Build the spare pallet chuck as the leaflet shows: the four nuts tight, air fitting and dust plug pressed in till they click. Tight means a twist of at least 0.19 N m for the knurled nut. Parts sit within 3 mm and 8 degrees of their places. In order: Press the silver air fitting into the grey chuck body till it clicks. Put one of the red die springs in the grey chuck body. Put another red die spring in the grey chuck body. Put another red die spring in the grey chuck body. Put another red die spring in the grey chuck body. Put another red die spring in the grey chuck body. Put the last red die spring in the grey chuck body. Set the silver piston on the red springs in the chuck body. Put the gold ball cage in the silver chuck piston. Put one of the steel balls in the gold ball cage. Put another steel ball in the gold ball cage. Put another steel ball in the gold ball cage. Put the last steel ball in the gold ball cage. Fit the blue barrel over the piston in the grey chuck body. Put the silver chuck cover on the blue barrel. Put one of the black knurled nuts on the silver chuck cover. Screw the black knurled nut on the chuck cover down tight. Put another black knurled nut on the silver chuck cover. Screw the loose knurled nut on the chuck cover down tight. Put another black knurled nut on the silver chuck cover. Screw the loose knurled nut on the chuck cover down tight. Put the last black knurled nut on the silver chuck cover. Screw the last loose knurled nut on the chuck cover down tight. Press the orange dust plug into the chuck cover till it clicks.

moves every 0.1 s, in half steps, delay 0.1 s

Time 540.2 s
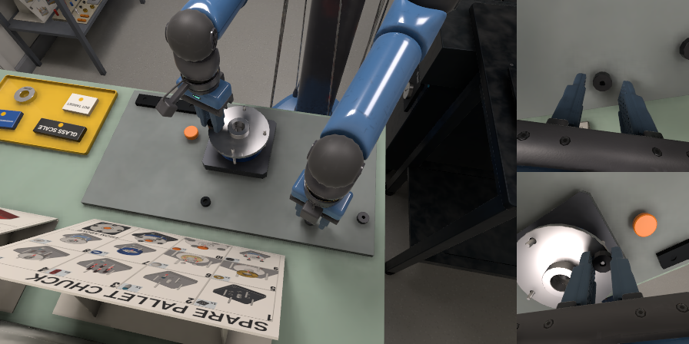C562 R478643352500600500413500550022e495596429 L531655303500600500585500447041e571575368

R500498500500602500500
R500498500500604500500
R500498500500604500500
R500498500500604500500
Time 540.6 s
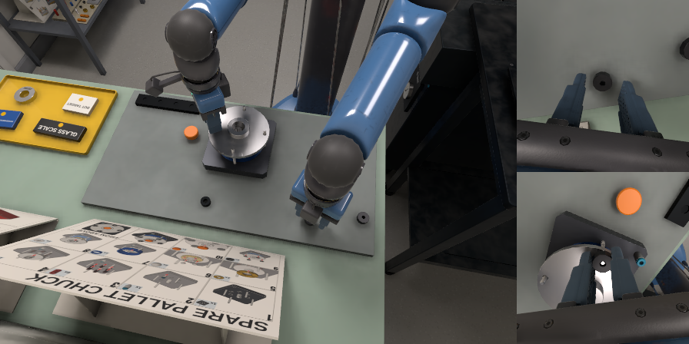C562 R478643352500600500461500592022e495596429 L531655303500600500585500447041e571575368

R500498500500606500500
R500498500500600500500
R500498500500574500500
R500498500500548500500
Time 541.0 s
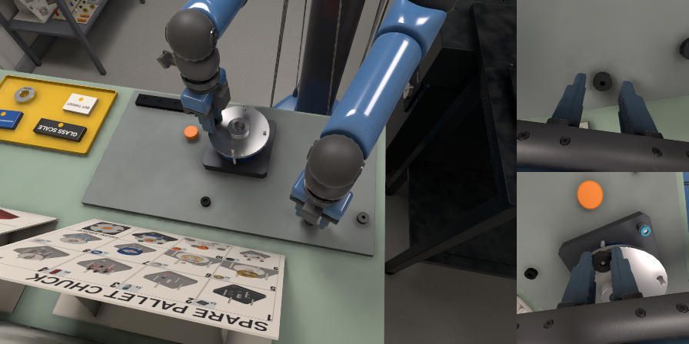C562 R478643352500600500547500588022e495596429 L531655303500600500585500447041e571575368

R500498500500536500500
R500498500500534500500
R500498500500534500500
R500498500500540500500
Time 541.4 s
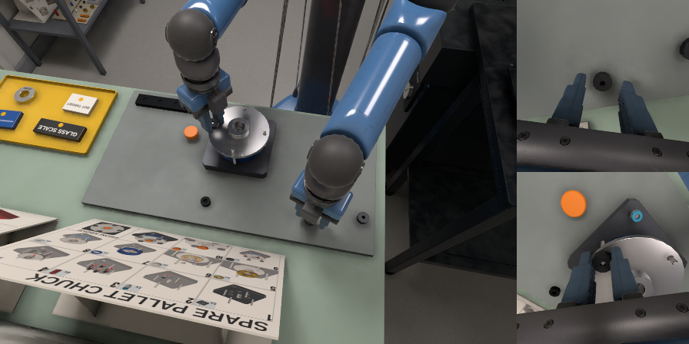C562 R478643352500600500573500568022e495596429 L531655303500600500585500447041e571575368

R500498500500564500500
R500498500500590500500
R500498500500602500500
R500498500500600500500
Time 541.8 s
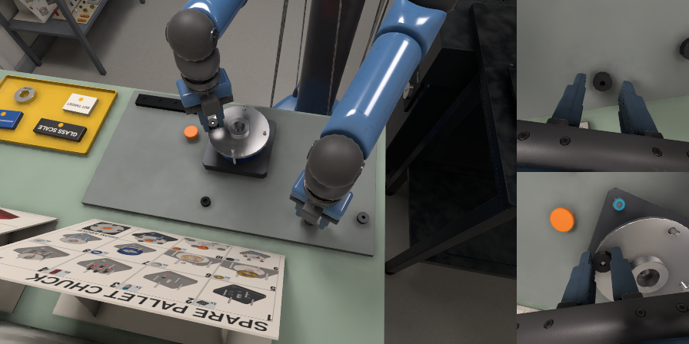C562 R478643352500600500597500525022e495596429 L531655303500600500585500447041e571575368

R500498500500576500500
R500498500500548500500
R500498500500538500500
R500500500500494500500
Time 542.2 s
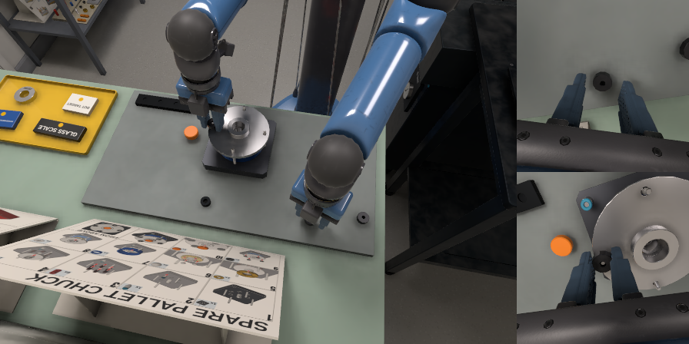C562 R478643352500600500596500471022e495596429 L531655303500600500585500447041e571575368

hold
hold
hold
hold
R500500500500524500500
